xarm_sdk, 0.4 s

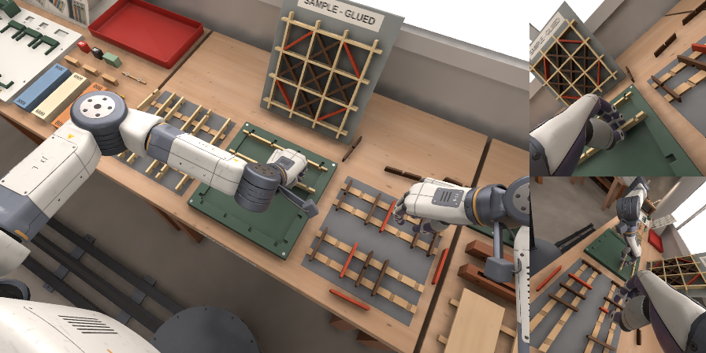R 554 -308 138, -1 0 -100, -1 100 0, 7, tips 15 31 124, 16 62 125, 6 44 74, -10 40 66, -21 39 59. L 571 -48 33, 11 2 -99, -99 1 -11, 0, tips 15 -39 124, 24 -55 125, 5 -54 126, -9 -40 61, -20 -38 55. Camera 262 -197 740, 36 27 -89, 52 -85 -5
right.set_servo_cartesian([553.7, -308.3, 138.0, 179.9, -0.3, -179.7])
right.set_gripper_position(59)
right.move_thumb(15.0, 31.3, 124.4)
right.move_index(15.5, 62.0, 125.3)
right.move_middle(6.2, 43.9, 74.3)
right.move_ring(-10.0, 40.1, 66.3)
right.move_little(-21.0, 39.1, 59.3)
left.set_servo_cartesian([570.8, -48.0, 33.2, -173.9, 1.2, -90.4])
left.set_gripper_position(3)
left.move_thumb(14.7, -39.0, 124.3)
left.move_index(24.1, -54.5, 125.0)
left.move_middle(4.7, -54.1, 125.7)
left.move_ring(-9.3, -40.0, 61.1)
left.move_little(-20.0, -38.2, 54.9)

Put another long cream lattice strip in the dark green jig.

right.set_servo_cartesian([554.0, -308.3, 137.8, 179.9, -0.3, -179.7])
right.set_gripper_position(62)
right.move_thumb(14.9, 31.8, 124.9)
right.move_index(15.0, 62.1, 125.1)
right.move_middle(6.1, 43.8, 74.2)
right.move_ring(-10.1, 40.4, 66.2)
right.move_little(-21.4, 38.9, 59.7)
left.set_servo_cartesian([570.7, -47.9, 28.2, -174.2, 1.6, -90.4])
left.set_gripper_position(0)
left.move_thumb(17.9, -61.1, 115.5)
left.move_index(21.7, -45.4, 121.3)
left.move_middle(4.9, -42.3, 119.7)
left.move_ring(-9.5, -40.2, 61.1)
left.move_little(-19.3, -38.1, 54.7)
